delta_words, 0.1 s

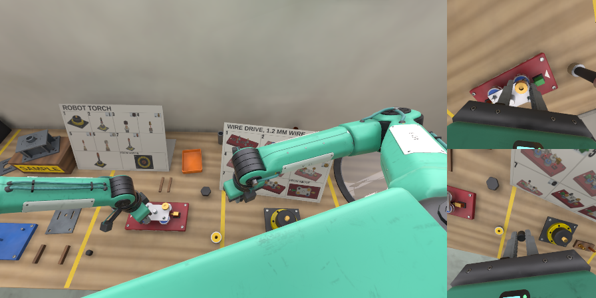R 57 631 273, -2 100 4, 91 0 41, 17. L -294 746 251, -1 100 0, -77 0 64, 36. Base. Head -18 53. Camera 814, 0 80 60, 100 0 0

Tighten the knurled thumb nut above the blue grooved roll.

R right 0 close 17 L left 1 tipaway 0 open 2 B500500500 E500500
